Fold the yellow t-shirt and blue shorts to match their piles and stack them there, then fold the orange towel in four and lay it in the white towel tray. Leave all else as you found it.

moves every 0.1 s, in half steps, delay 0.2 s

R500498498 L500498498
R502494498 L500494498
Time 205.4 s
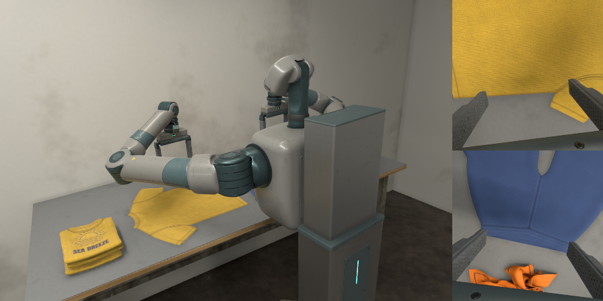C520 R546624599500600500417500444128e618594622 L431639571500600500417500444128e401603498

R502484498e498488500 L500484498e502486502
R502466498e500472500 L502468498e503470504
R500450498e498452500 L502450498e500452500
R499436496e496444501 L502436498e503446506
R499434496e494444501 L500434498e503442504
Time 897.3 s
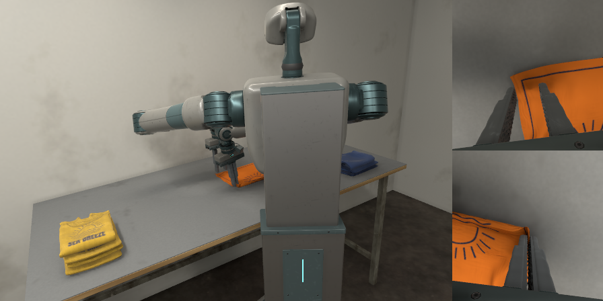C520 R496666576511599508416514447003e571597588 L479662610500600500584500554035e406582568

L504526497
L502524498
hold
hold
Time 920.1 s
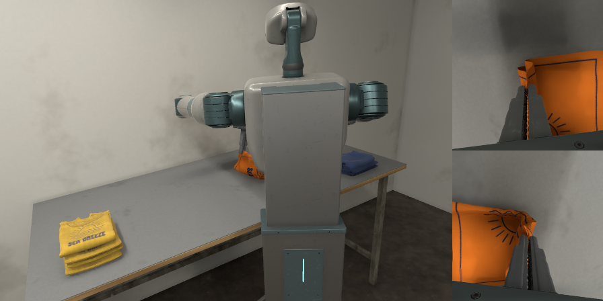C520 R528641597471595488420469449003e631596593 L507648628477595479580531551004e451573602

R557524535496500513500 L540514525493500509500e582498523
R553528531496502513500 L538518523493500509500
R548532528496502513500 L535522521493500509500
R544534526496502513500 L531524518491500511500
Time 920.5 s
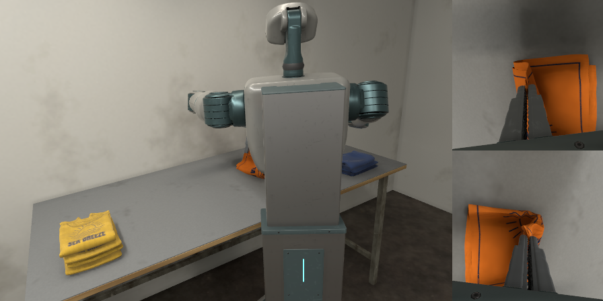C520 R538644603464592485422461450003e642599588 L515650633471592474578538550004e464572607

R540538525496502513500 L528526516493500511500
R535540521495502511500 L526526515493500509500
R529540518497500510500 L522528513493500509500
R524540515497500508500 L518528512495498507500
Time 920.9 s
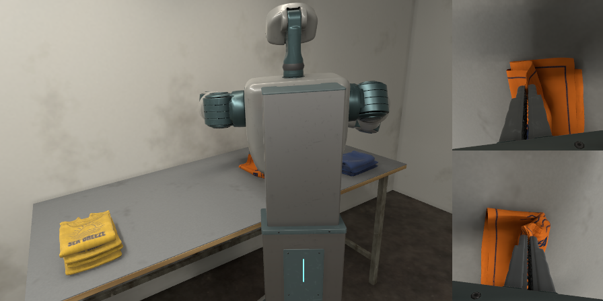C520 R545650608457589482425454452003e650604583 L520654636466589469575545548004e477575608

R520540511 L513526508
R517538508501502504500 L511526507498500502500
R513536504 L509524505
R510534503 L506524503
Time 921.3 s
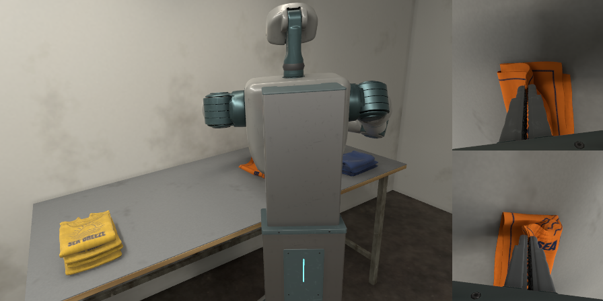C520 R549657611453586481427450453003e653608579 L523659639463587466573549547004e485579608

R506532501 L506522501500500500500
R504526501 L504520499
R502518500
hold
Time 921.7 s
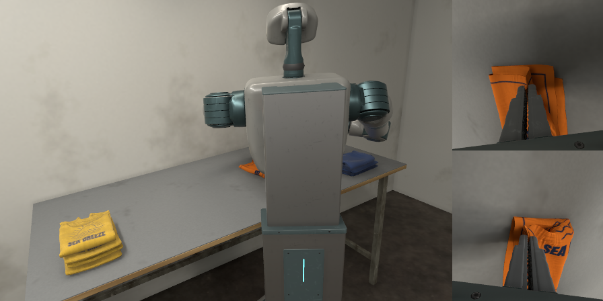C520 R551663612452586481427450453003e654611577 L525664640463586465573550546004e489582608

R500502498
hold
hold
hold
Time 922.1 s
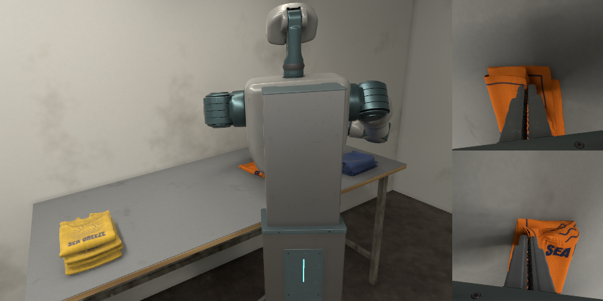C520 R551665612452586482427450453003e654612577 L525665640463586465573550546004e489582608

hold
R498498498
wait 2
R501498492 L501498494
R504496485500500500512 L503496490500498498514
R504494483 L503494490500498498511
R501490490500500500515 L499490492500500500518
R497486494502500498500 L499486494500500498500
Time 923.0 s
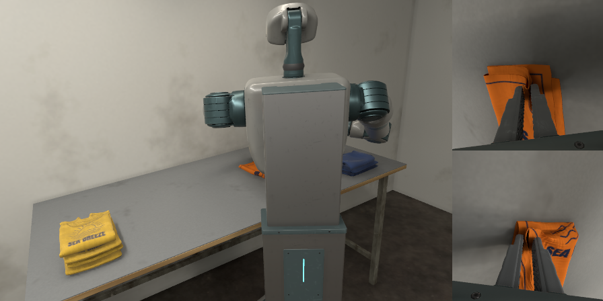C520 R551665610452586482427450453015e655612576 L525664639464586465573550547015e488582608

R500484500504500497508 L500484498502500498523
R508482503505500493500 L508482503503500494500
R517480508505500491505 L517480508505500491505
R524476511507500489500 L526476511507500489500
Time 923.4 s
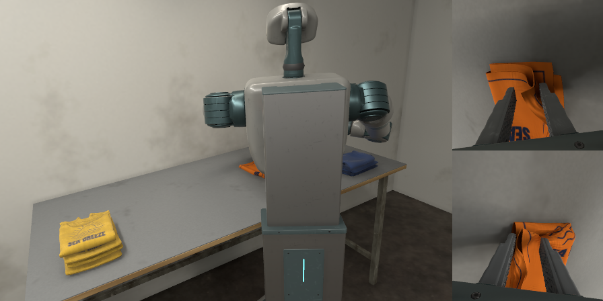C520 R552663610454587483426452453038e655610577 L525662639465587466574548547038e486581608

R528470514508500487505 L528470512508500487505
R528462514510500484500 L526462513510500484500
R524454511511500480504 L522454511511500480504e466468503
R513448506513500478500 L511448507513500478500
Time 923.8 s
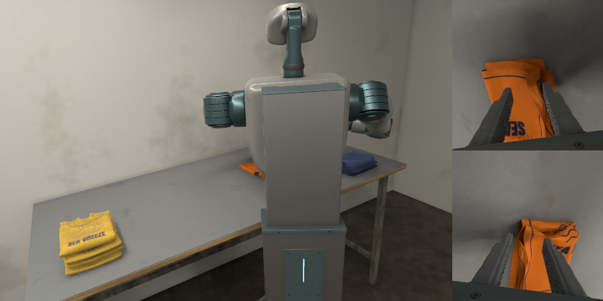C520 R556658613460591487423459451048e656606579 L530658641471591470577541549048e485578609

R504448501513500478500 L504446499515500478500
R498462498510500483500 L498460498510500483500
R498478498
L500492498501500496500
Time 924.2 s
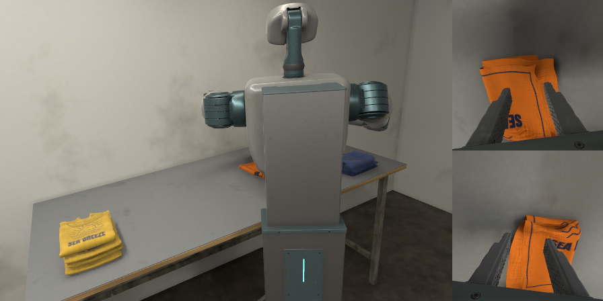C520 R558650614471595494419472448052e654598584 L531650642482596477581527552052e475572609

hold
hold
hold
R489498491502500498500 L491496493502500498500
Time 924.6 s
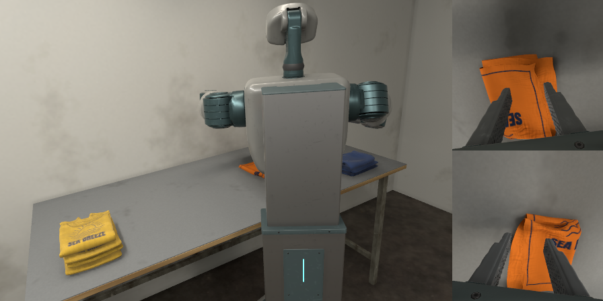C520 R558650614473596495418474448052e653597584 L532649642484596478582526552052e473572608

R480496487503500495500e480492513 L484496488503500495500
R470496484503498494500 L475496483505498495500
R463496481505498491504 L469498480507498493504
R459496479505498489500 L465498479507500491500
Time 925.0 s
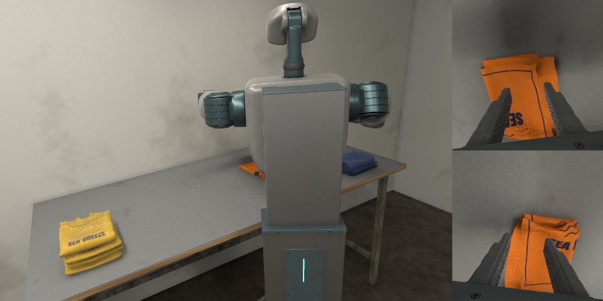C520 R555649612475597496418476448052e651597586 L530649641486597479582523552052e469572608

R454498476504500487497 L462500477509500491497
R452502474504500487500 L460502475509500491500
R448504473506500487500 L458504473509498489500
R448508471506498485500 L456506472509498489500
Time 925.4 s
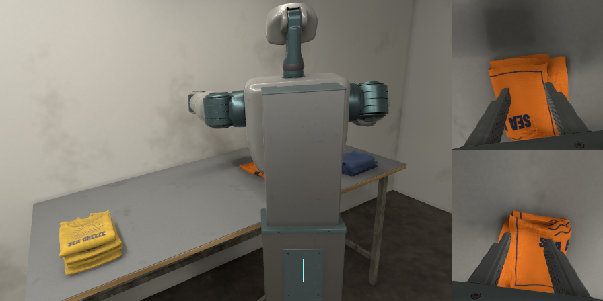C520 R548649609481598498417483447053e642596590 L524649638491598485583516553053e457572605

R446510471506498485500 L454510472511500488500
R446514471506498485500 L454512472511500488500
R446516471506500487500 L454514474511500488500e429506465
R448518471506500487500 L458516473509498489500
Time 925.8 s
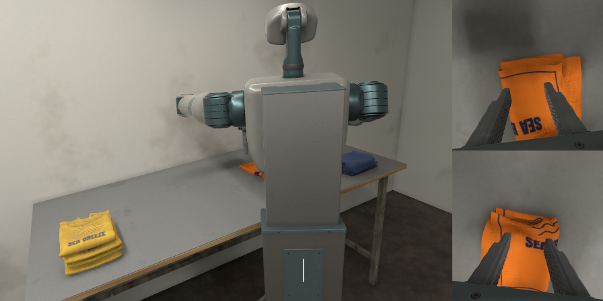C520 R539651604490599501416492446053e629595594 L516651633497600490583508555053e444574599

R452518472506500487500 L460518475509500491500
R456520476504498487500 L464520477509500491500
R461518479505498489500 L469520478509500491500
R467516480505498491500 L473518481507500493500
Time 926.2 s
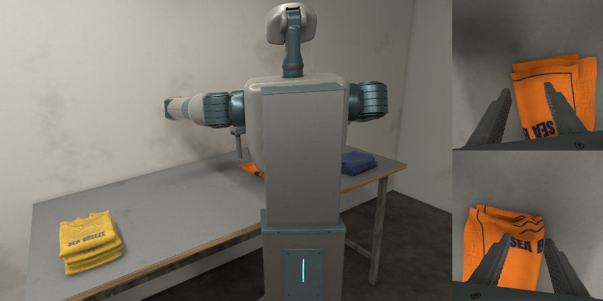C520 R530655600497600504416500445053e616596595 L509654629503600496583499555053e432575593

R473514481505500493500 L477516483505500495500
R482508488 L486508488503500495500
R493504493
hold
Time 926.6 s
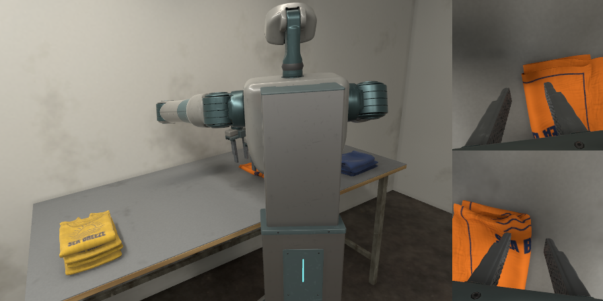C520 R525657597502600507417506445053e608597595 L505657627507600500583494555053e425577588

hold
R502498498
hold
R502504498500500500503 L502506500
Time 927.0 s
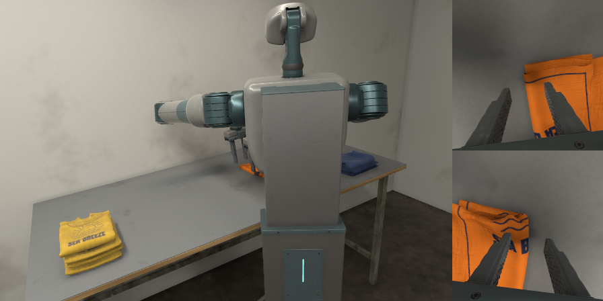C520 R525658597502600507417506445053e608597595 L504657627508600500583493555053e425577587

R506516501 L506516501
R508528503500500500497 L508528501500500502497
R508534503 L506534501
R506536501 L504536499
R504534497 L504534499
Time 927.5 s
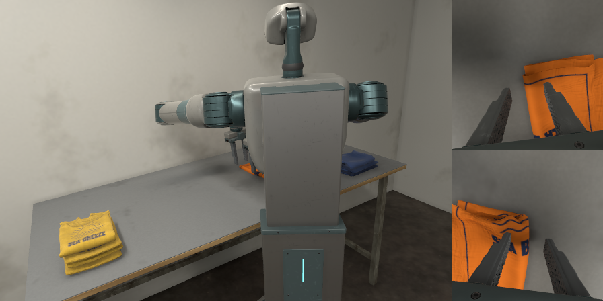C520 R525661598502600507417506445050e609599594 L505661627507600500583494555050e426579588

R504528497 L504528497
R502522500 L504522497
R502516500500500500503 L504516499500500500503
R502512498500500500503 L502512500
